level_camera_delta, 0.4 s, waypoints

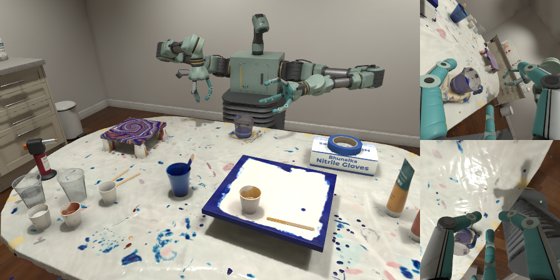R -62 437 1257, 4 100 -6, 47 3 88, 36, tips 0 -26 147, 23 13 147, -22 13 147. L 231 410 1143, -95 11 -29, -11 -99 -3, 123, tips 0 62 146, 63 -36 147, -63 -37 147. Camera 1336, -2 47 88, 100 4 0

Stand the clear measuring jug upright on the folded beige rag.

done
